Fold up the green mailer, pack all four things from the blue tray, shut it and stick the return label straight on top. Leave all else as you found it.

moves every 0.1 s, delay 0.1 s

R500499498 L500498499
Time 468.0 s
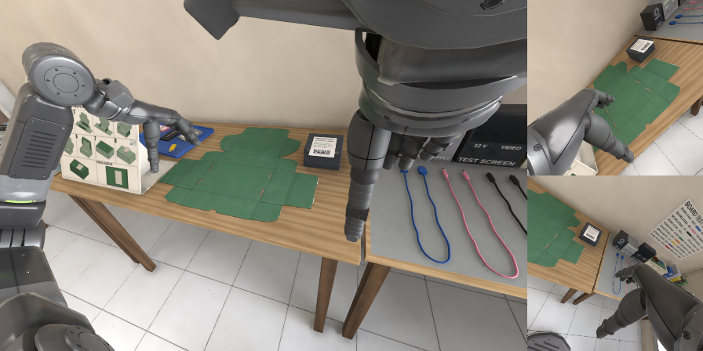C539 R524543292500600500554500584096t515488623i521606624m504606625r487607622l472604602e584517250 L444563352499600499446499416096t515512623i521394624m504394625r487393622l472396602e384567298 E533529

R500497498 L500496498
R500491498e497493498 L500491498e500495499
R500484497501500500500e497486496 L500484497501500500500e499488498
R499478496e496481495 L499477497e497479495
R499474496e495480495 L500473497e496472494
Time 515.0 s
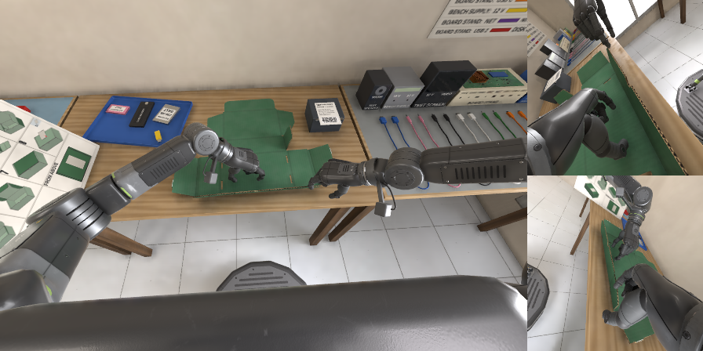C559 R544644319486599505409485538030t515515624i515577625m506544574r490540566l479539560e625548283 L490653335497600501401497489043t515494620i516414622m506457574r490460566l479461559e407602284 E497558

R501516500t500508499i501491499m500500498r500500498l500500498e499513501 L502511486
R500504500t500501500i500499500m500500501r501500500l500499500e499505500 L500513492
Ri500502500m500500501 L499514496
Rm500500501r500500501l500500501 L498517497499501501500
Lt499500500
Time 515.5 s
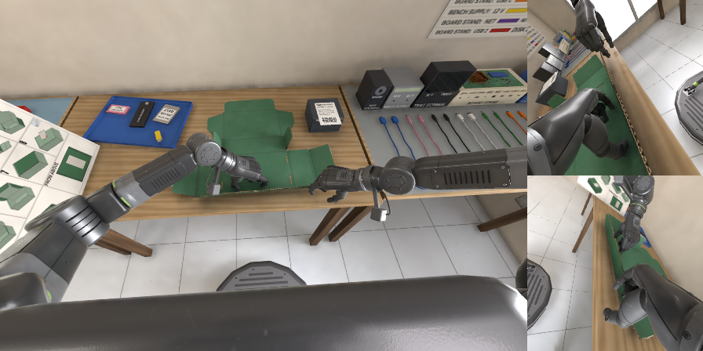C559 R544648319486599505409486538027t515517624i515575625m506544574r491540566l479538560e625552284 L491655332498600502401499488043t515494620i514414620m506457574r490460566l479461559e406604283 E497558

Lt500500501i501498501
hold
R499500502
Li501497501
R499497508500502500500e501503498 Lt499499500
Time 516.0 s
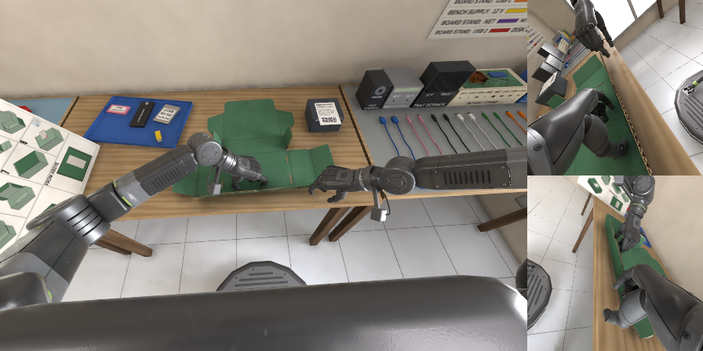C559 R544648319486599505409485538028t515517624i515576625m506544574r490540566l478539560e625552284 L491655332498600502401498489043t515494620i514414620m506457574r490460566l479461559e407604283 E497558

R498494516500505500500e503508494
R499493520500507499500e504511493 Li502496502
R499493521500508499500e504514492
R497496521500511500500i499501500
R494499522500515500500 L498517497
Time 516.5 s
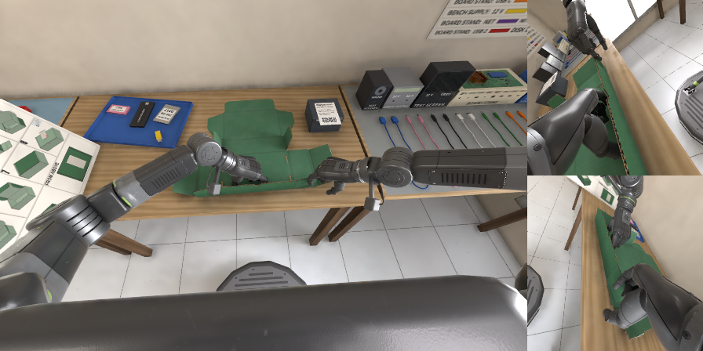C559 R544645327488599506414486548028t515517624i516575625m506544574r490540566l478539560e627558281 L491655332498600502401499488043t515494620i515414621m506457574r490460566l479461559e407604283 E497558

R489501522500518500500 Li502495501
R485500522500519500500
R481500517500520500500
R479499511500520500500
R479498505501520500500 Li502494501
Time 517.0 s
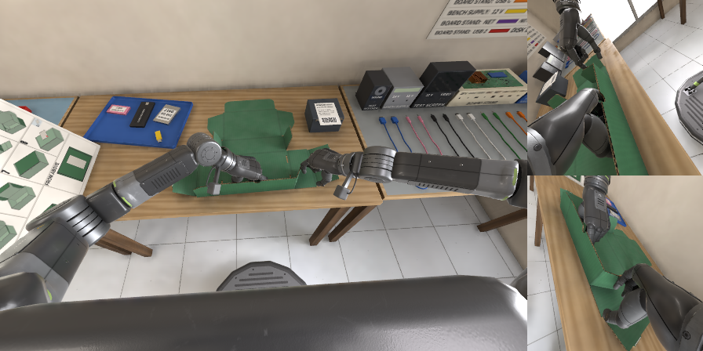C559 R536646336491599509433487573028t515517624i515575625m506544574r490540566l478539560e623573281 L491655332498600502401499488043t515494620i515414621m506457574r490460566l479461559e407604283 E497558

R479497502501520500500i500502500 Lt499499500
R480497498500520500500
R479497496500519500500e481523512 Li501494501
R478497493500519500500i500501501e477523514 Lt499499499
R478498492500518500500e474523515 Li501493501
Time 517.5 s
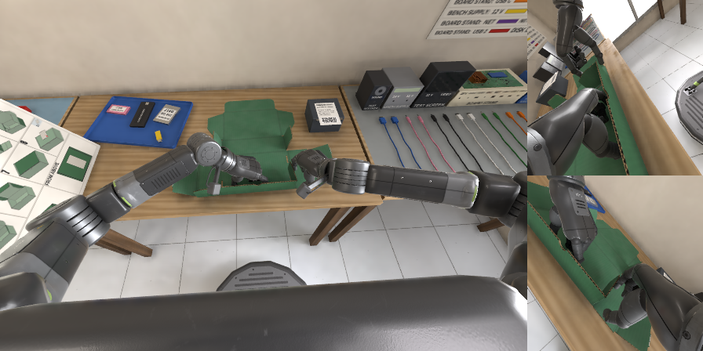C559 R527644335494599513462486591029t515517624i515577625m506544574r490540566l478539560e615585286 L491655332498600502401499488043t515494620i515414621m506457574r490460566l479461559e407604283 E497558

R485499494500513499500 Lt498498499
Lt498498500
R499500500t500501500 Lt498497500
Li501494502
Ri500499499 Lt498497500
Rt500501500
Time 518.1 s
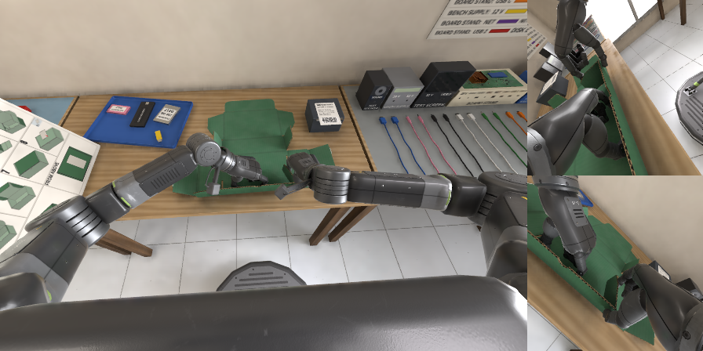C559 R523643333496599514473486595029t515517624i515577626m506544574r490540566l478539560e610589289 L491655332499600502401500488043t515493619i515413621m506457574r490460566l479461559e407604283 E497558

Lt498497500
R500501501t500502500
hold
Ri501499500
hold
Li502493501
